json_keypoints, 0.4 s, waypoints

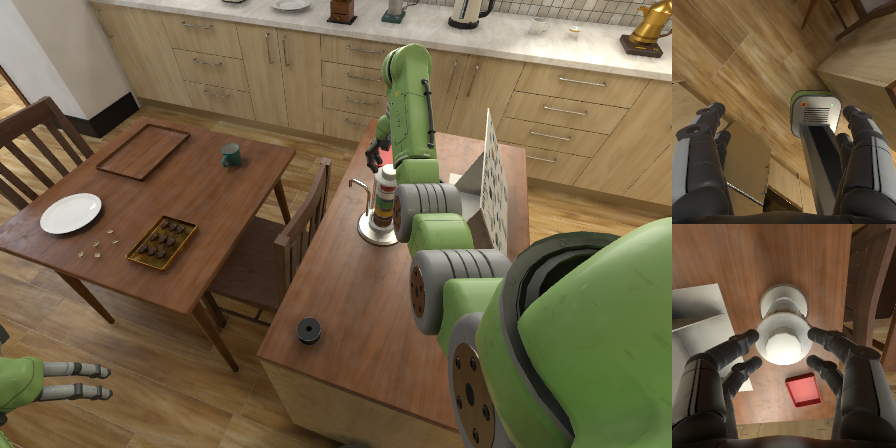R 610 -466 238, 0 0 -100, 79 61 0, 54, tips 18 -35 146, 18 34 146, -18 35 147, -18 -36 146. L 416 307 201, 0 0 -100, 0 -100 0, 126, tips 18 74 147, 18 -74 147, -18 -74 147, -18 74 147. Base. Head -28 50. Camera 102 -37 793, 57 -30 -77, -47 -88 0
{"right": {"points": [610.8, -466.0, 358.2, 581.3, -488.6, 238.4, 639.6, -443.9, 238.1], "thumb": [18.1, -35.1, 146.4], "index": [18.4, 34.4, 146.4], "middle": [-18.4, 35.3, 146.6], "ring": [-18.4, -35.6, 146.4]}, "left": {"points": [416.2, 306.5, 321.5, 416.1, 233.6, 201.4, 416.2, 379.7, 201.6], "thumb": [18.4, 74.0, 146.6], "index": [18.4, -74.1, 146.5], "middle": [-18.4, -74.1, 146.5], "ring": [-18.4, 74.1, 146.5]}, "base": [0.0, 0.0, 0.000], "head": [-0.489, 0.871]}

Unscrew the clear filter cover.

{"right": {"points": [610.8, -466.2, 358.5, 574.8, -459.0, 238.5, 647.0, -474.0, 238.6], "thumb": [18.0, -35.0, 146.4], "index": [18.4, 34.5, 146.3], "middle": [-18.4, 35.6, 146.8], "ring": [-18.4, -35.4, 146.5]}, "left": {"points": [416.1, 306.7, 321.5, 415.9, 233.7, 201.5, 416.0, 379.8, 201.6]}, "base": [-0.2, -0.1, 0.000], "head": [-0.487, 0.871]}
